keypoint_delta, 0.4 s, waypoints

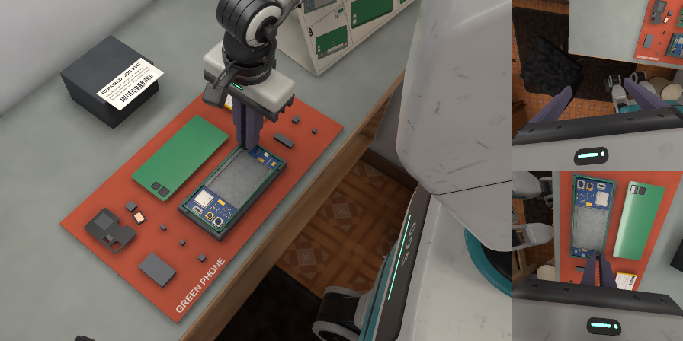R -1 662 457, 0 100 0, -79 0 61, 9. L -135 474 -6, 0 100 0, 37 0 93, 128. Camera 709, 2 86 51, 100 -2 0

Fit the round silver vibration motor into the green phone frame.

R498500499496500503503500497 L500500500500500500501500500
